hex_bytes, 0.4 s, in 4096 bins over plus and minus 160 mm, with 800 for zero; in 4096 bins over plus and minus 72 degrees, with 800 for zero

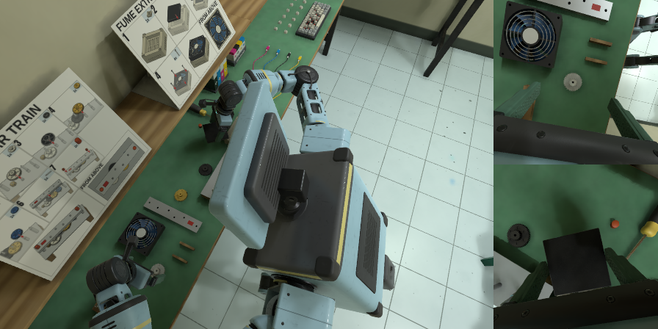R -130 1009 717, -34 94 -9, -28 0 96, 91. L -314 961 158, 11 97 24, 90 0 -44, 110. Base. Camera 1892, 0 88 48, 100 0 0

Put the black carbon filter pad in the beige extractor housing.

65B7D575888B80169C342800800800800800800000800800800
